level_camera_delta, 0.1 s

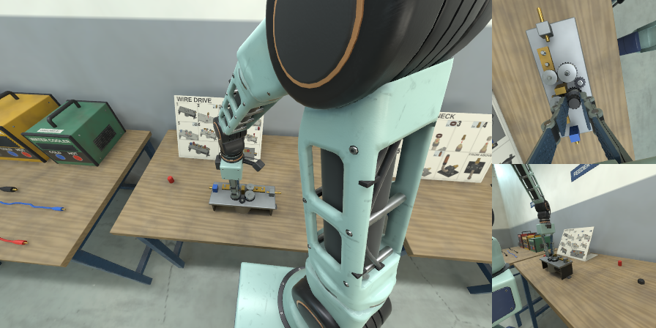R -39 558 352, 0 100 0, -7 0 -100, 25. Base. Camera 692, 0 76 65, 100 0 0

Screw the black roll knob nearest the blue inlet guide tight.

R499500501500533500515 B500500500
